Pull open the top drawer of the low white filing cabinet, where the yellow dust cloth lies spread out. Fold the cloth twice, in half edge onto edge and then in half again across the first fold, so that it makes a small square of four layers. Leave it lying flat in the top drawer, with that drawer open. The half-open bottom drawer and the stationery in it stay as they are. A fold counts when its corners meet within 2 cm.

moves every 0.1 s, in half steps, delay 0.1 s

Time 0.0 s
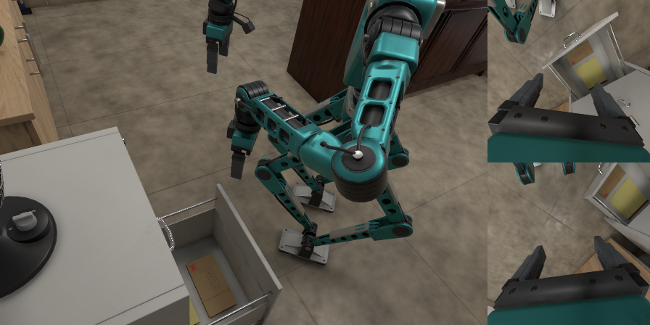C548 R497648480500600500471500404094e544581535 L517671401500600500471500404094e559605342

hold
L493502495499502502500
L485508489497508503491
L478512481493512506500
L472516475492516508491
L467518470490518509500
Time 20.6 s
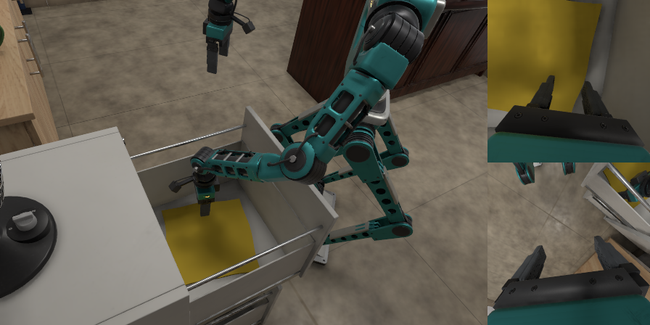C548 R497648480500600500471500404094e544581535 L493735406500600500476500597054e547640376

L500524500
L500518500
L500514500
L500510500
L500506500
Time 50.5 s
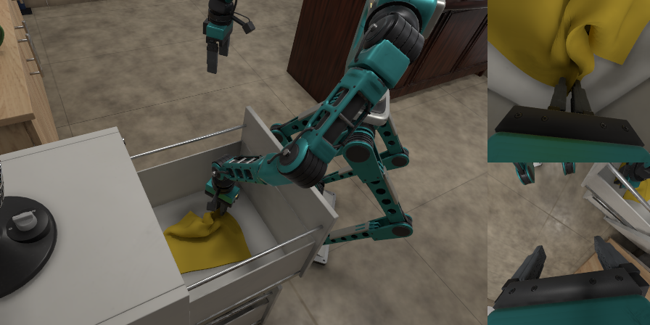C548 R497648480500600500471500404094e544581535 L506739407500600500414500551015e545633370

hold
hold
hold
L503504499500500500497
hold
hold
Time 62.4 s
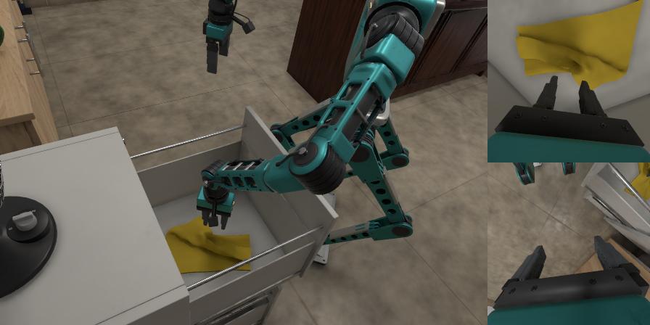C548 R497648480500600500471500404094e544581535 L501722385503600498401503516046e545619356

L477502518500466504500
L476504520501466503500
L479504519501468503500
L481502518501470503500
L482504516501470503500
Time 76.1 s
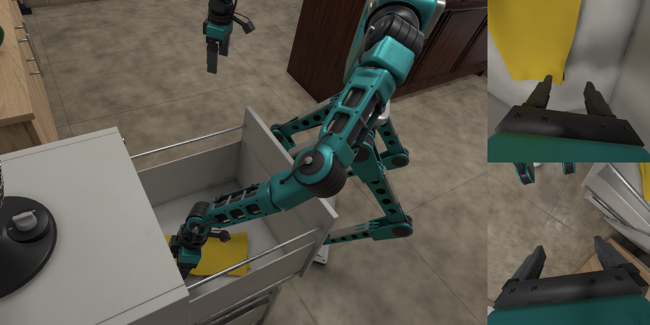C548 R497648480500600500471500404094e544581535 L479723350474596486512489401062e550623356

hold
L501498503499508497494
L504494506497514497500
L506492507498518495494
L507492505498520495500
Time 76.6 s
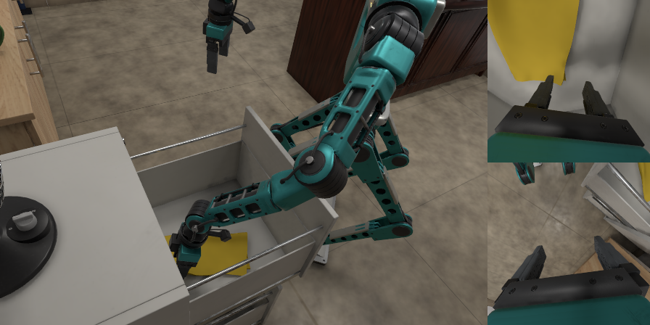C548 R497648480500600500471500404094e544581535 L480722351475596488503488401056e550622355

L506488507498522495500
L509488510497526492500
L510488511497528492500
L509486510497530492503
L510488513497532492500
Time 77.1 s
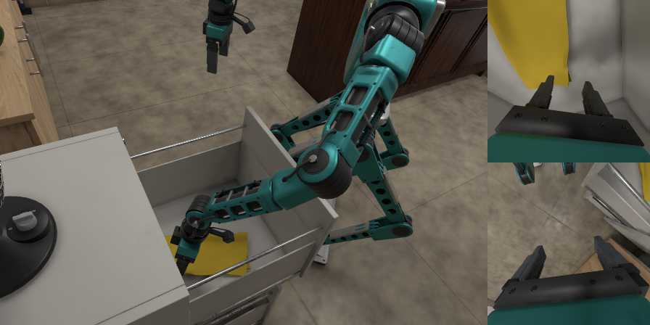C548 R497648480500600500471500404094e544581535 L482719353479597491477486404056e550618352

L510490513495534491500
L510490511496534489495
L511490514496536489500
L511492514496536489500
L512496512498536490506
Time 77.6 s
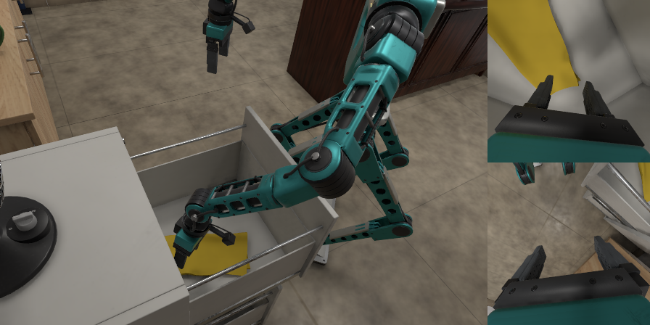C548 R497648480500600500471500404094e544581535 L485716357485599493448486416054e550616351

L512498512499538493500
L514498513499538493500
L514498513500536491500
L512496512501536494500
L512498512501536494500
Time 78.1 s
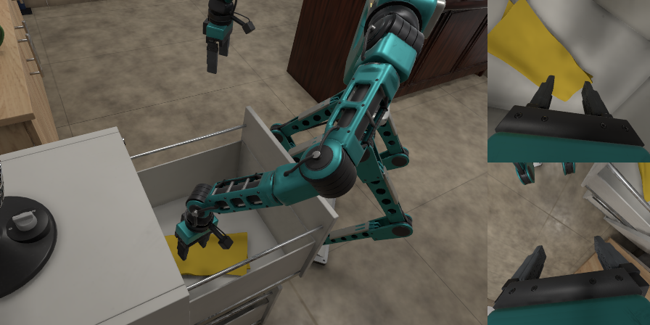C548 R497648480500600500471500404094e544581535 L488715360490599496421490440054e550615350

L514500513501534494500
L511498514501532494500
L513498510501532494500
L512500507501530494500
L512502507500528496500
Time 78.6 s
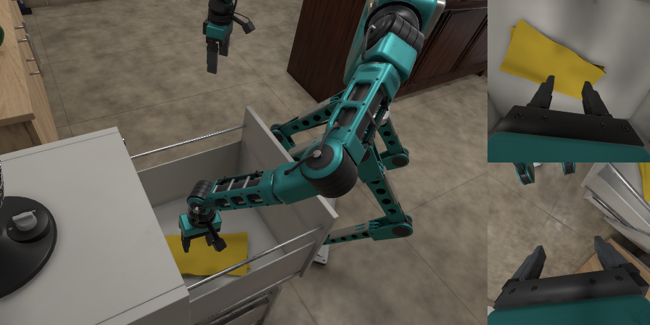C548 R497648480500600500471500404094e544581535 L492715364496600499404496471054e550614350

L509500508500524496500
L510500507500522496500
L508500508502518496500
L507500505501514498500
L503500503501508498500
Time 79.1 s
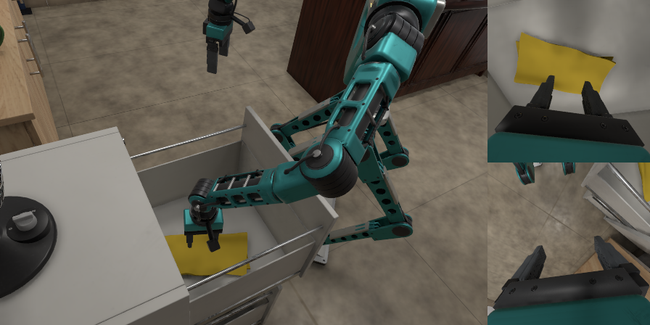C548 R497648480500600500471500404094e544581535 L494715366499600500400499490054e550614350

hold
L500500500500500500500
hold
L501500498498500499505
L508500497494498499500
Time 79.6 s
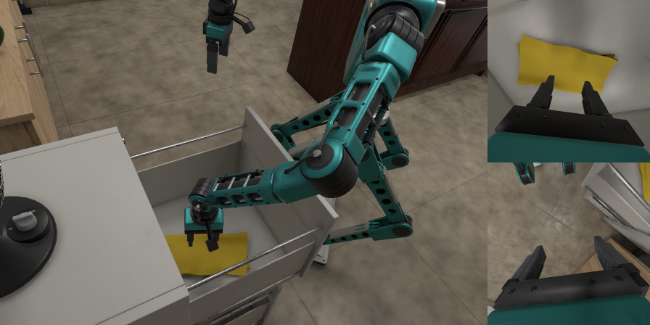C548 R497648480500600500471500404094e544581535 L495715366500600499400500491055e550614350

L517502492489496500494
L527502488486494498494
L533504488482494496500
L537510486477492497500
L538516482476490496494
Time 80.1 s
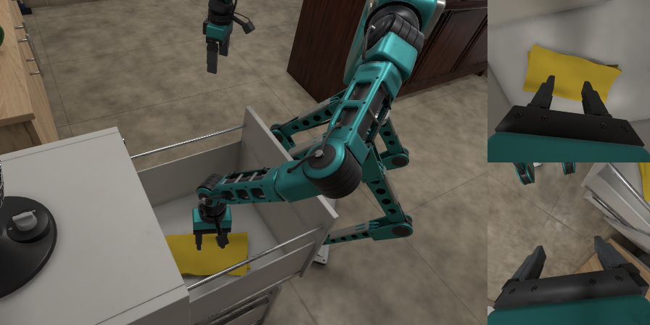C548 R497648480500600500471500404094e544581535 L502716363503599485401500486053e551613349

L541518481474490495500
L544518480473492497500
L545520478473492497494e499512508
L543520477476490496500
L539524480478490495494
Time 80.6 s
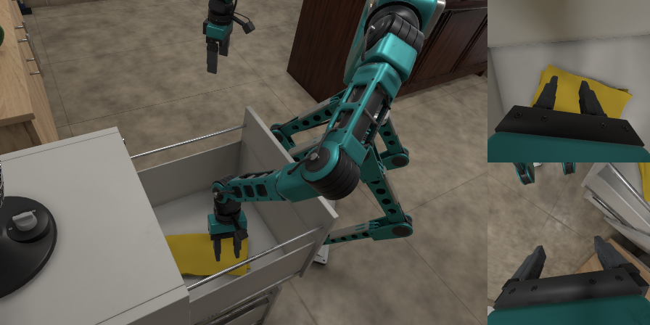C548 R497648480500600500471500404094e544581535 L515722357510591460403500476038e551617351

L538528482480492496500
L535532485482494496494
L532534486485494495500
L527530488488494497494
L521522487490496498500
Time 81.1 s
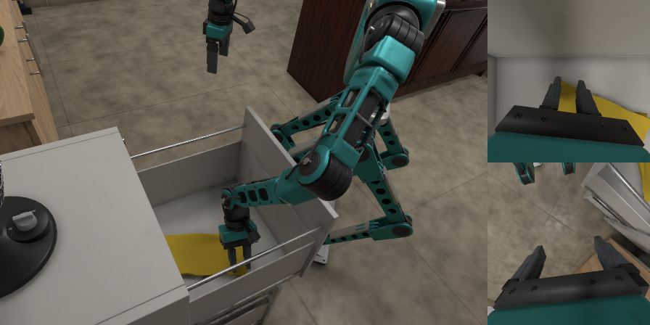C548 R497648480500600500471500404094e544581535 L524731353516584448405500470025e552625356

L512512492494498498494
hold
L499500502500500500494
L499500502
L500500500502500501496
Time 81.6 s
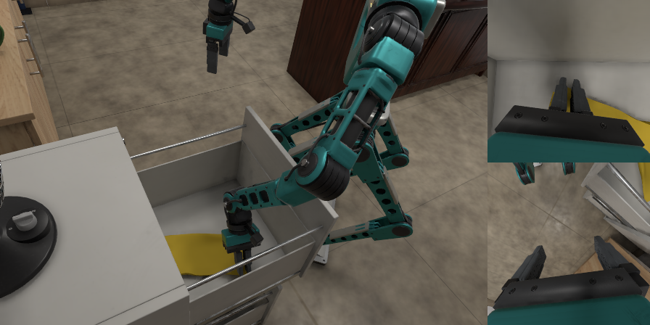C548 R497648480500600500471500404094e544581535 L525732352517583447405500469013e552627358

hold
L500502500500500500497
L499510502
L500516504
L499518502
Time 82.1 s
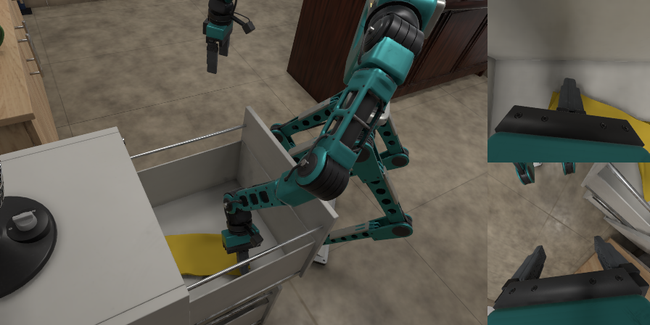C548 R497648480500600500471500404094e544581535 L525734353517583447405500469000e552628359

L500518500
L499516502
L500512500
L500508500
L502506501
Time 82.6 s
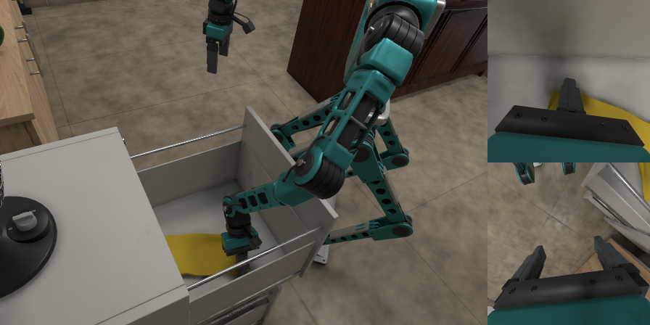C548 R497648480500600500471500404094e544581535 L525737353517583447405500469000e552631361

L502506501
hold
L504506502
L506506501
L510508502
L514508504
L515506506
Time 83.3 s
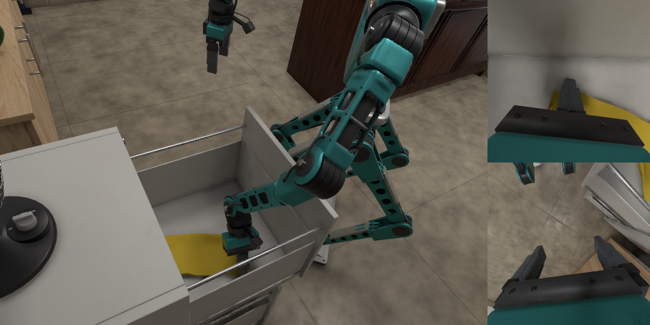C548 R497648480500600500471500404094e544581535 L526737353517583446405499469000e552631361

L515506506
L515508506
L513508506
L513508506
L511508505
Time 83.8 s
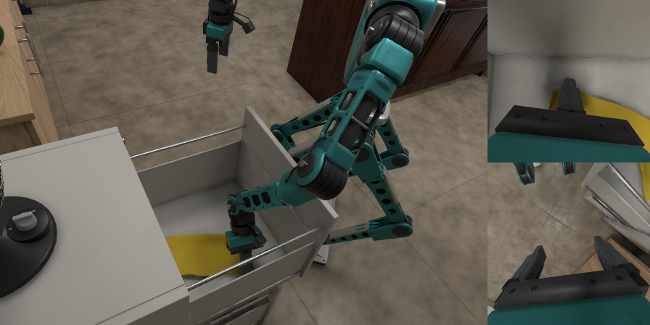C548 R497648480500600500471500404094e544581535 L528737354516583446405499469000e553631360

L509508504
hold
hold
L506496502503498499500
L503486503504496500500
L497482503504490502500
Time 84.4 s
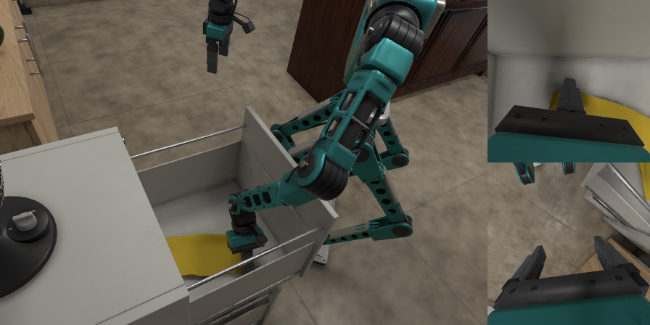C548 R497648480500600500471500404094e544581535 L529736355517584448405500468000e553629359

L494482504505486504506
L492486508506482507500
L493488506505478509510
L493490510506474511500
L493492512508472512510
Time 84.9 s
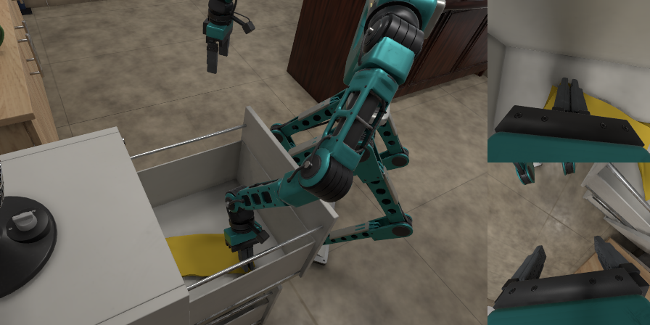C548 R497648480500600500471500404094e544581535 L527732356520587454412495453011e553626356

L490492513508472512500
L492492514508470512510
L494494515507468514500
L493496512507468514509
L494498508509468515500
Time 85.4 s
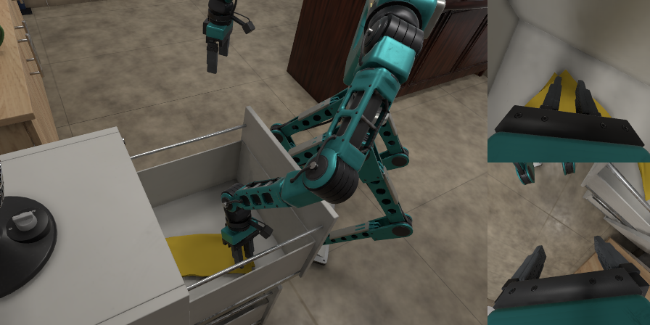C548 R497648480500600500471500404094e544581535 L525730360520592466430489429034e555623353

L498500506510468513510
L500502504509466508500
L503502503510466507508
L506502502511468505500
L508502501511468505500
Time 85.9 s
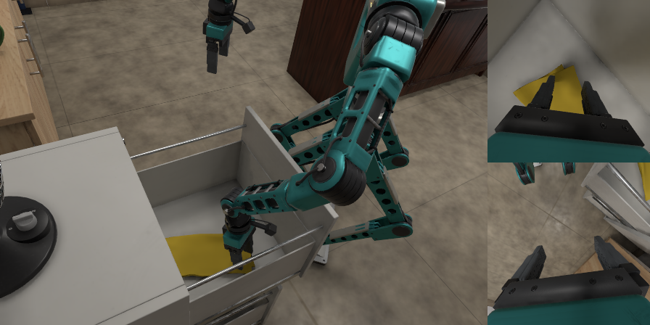C548 R497648480500600500471500404094e544581535 L525730361519596481457491410055e557621351

L507504499511468505500
L510504498509470504500
L508506497509472504500
L510506498509476504500e504490491
L508506497507478505500
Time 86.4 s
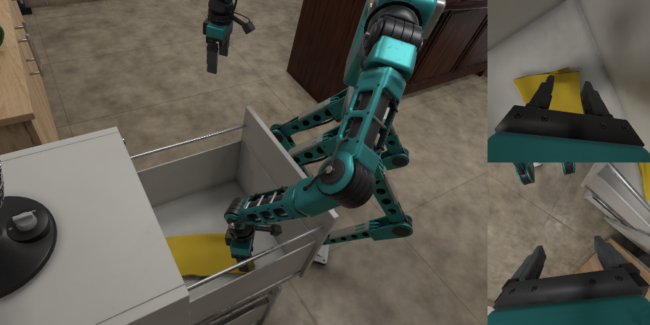C548 R497648480500600500471500404094e544581535 L527732361518598497487499401055e560619348

L509504495507480503500
L509504495507482503500
L506502496506486502500
L503502497502492501500
hold
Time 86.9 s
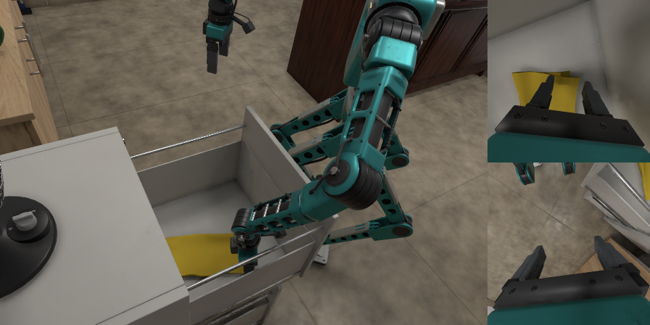C548 R497648480500600500471500404094e544581535 L529732360515599504502504400055e562618347

hold
hold
L503510503502500501500
L505518504504500500500
L504522502
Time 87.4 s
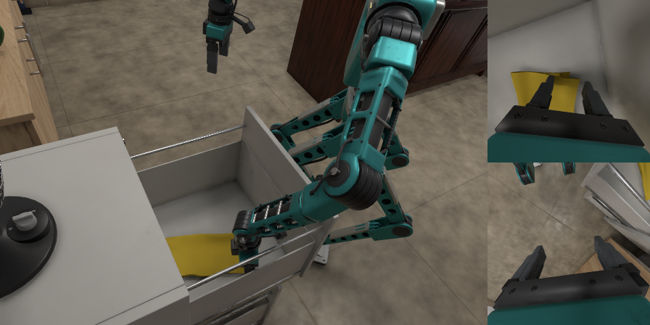C548 R497648480500600500471500404094e544581535 L529735361515599505502505400055e562620348

L500520500
L497516501
L498510499
L500508500
L500508500
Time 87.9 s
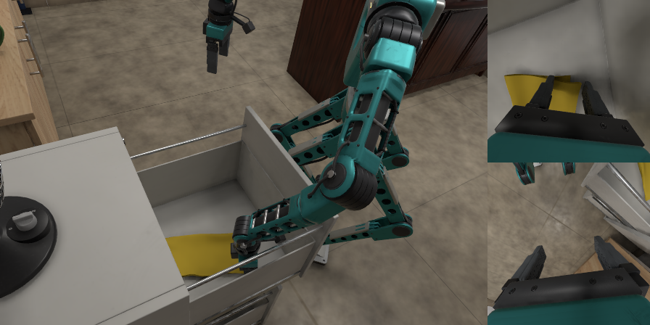C548 R497648480500600500471500404094e544581535 L529738361515599506502505400055e562623350

hold
hold
L501504503500500500495
L500504504
L501504507498500499494
L502502505498500499494
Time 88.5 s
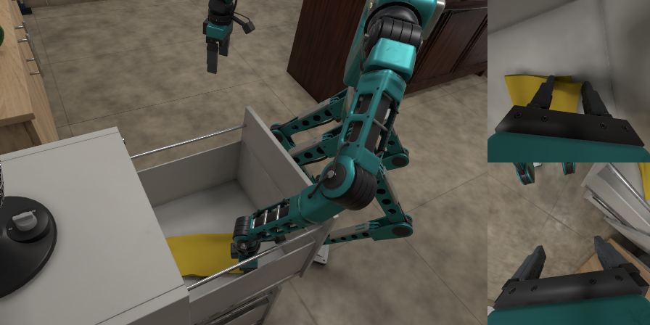C548 R497648480500600500471500404094e544581535 L529738361515599506502506400049e562624350

L501504507
L500504504498500499494
L501504507
L500504504498500499494
L501504507
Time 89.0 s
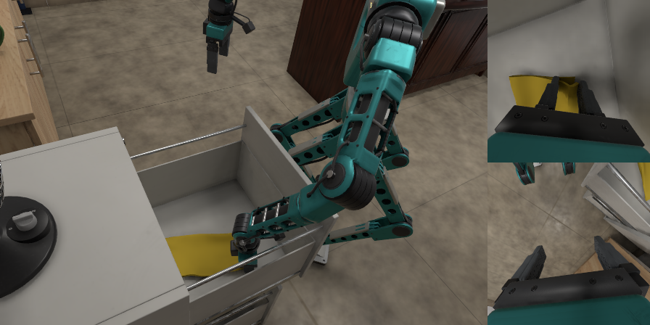C548 R497648480500600500471500404094e544581535 L529738363515599506502506400034e562624350

L500504504500500500494
L502502505
L503502503498500499494
L502504505
L502504505500500500497
